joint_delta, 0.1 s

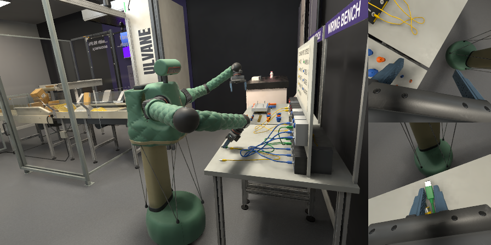R joints 94 45 -108 120 120 -83 -104, 527 -127 868, -57 8 -82, 14 99 0, 19. L joints 127 91 -100 125 119 -92 -32, 517 460 1164, 13 -40 -91, -95 -32 0, 110. Torso joints 597. Base. Camera 860 -1398 1374, -42 87 -24, 91 41 -10

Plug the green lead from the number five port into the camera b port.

R499500501495499498497500 B500500500
